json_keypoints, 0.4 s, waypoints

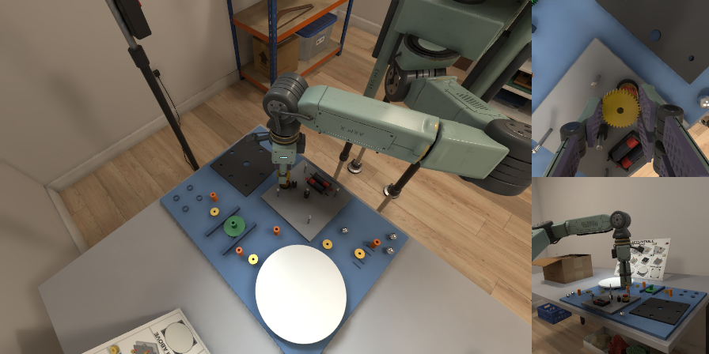R 628 -100 112, 1 0 -100, -75 -66 -1, 33. Base. Camera 894 138 666, -34 -40 -85, -71 70 -4
{"arm": {"points": [626.5, -100.0, 231.9, 647.9, -82.4, 112.1, 607.8, -117.7, 111.7]}, "base": [0.0, 0.0, 0.000]}

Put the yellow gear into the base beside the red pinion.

{"arm": {"points": [602.3, -75.0, 204.0, 620.1, -60.4, 84.0, 584.9, -90.1, 84.0]}}
